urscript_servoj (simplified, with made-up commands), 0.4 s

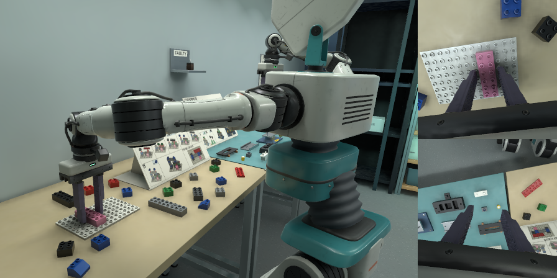R joints 124 50 -97 97 -66 106 -131, 430 -260 293, 0 0 -100, 0 100 0, 57. L joints 100 89 -111 91 90 -78 20, 374 559 26, 1 0 -100, -31 95 0, 44. Torso joints 300. Base. Camera -366 769 438, 73 -63 -25, -64 -76 4
right: servoj([2.1598, 0.8725, -1.6924, 1.7011, -1.1501, 1.8462, -2.2783])
right: rq_move(142)
left: servoj([1.7376, 1.5480, -1.9294, 1.5890, 1.5706, -1.3692, 0.3578])
left: rq_move(167)
set_torso([0.300])
set_base([0.000, 0.000, 0.0000])

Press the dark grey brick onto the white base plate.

right: servoj([2.1592, 0.8738, -1.6927, 1.7027, -1.1510, 1.8450, -2.2784])
left: servoj([1.7551, 1.5597, -1.8996, 1.6094, 1.5690, -1.4130, 0.3619])
left: rq_move(169)
set_base([0.000, 0.000, 0.0006])
